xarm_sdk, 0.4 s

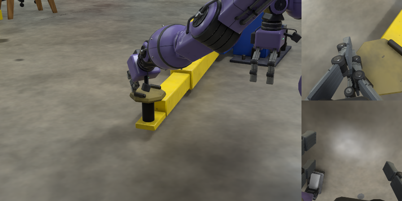R 412 -262 275, 0 0 -100, 0 -100 0, 128. L 860 -108 237, 64 -44 -64, -57 -82 0, 0. Camera 158 979 681, 46 -80 -37, -87 -49 -2
right.set_servo_cartesian([412.2, -262.3, 274.8, -179.9, 0.1, 0.0])
right.set_gripper_position(850)
left.set_servo_cartesian([860.3, -108.1, 236.7, 180.0, -50.5, -34.5])
left.set_gripper_position(0)

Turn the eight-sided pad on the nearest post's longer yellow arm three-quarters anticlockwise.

right.set_servo_cartesian([412.1, -262.5, 274.7, -180.0, 0.1, -0.1])
left.set_servo_cartesian([828.8, -101.2, 231.5, 179.9, -50.1, -30.7])
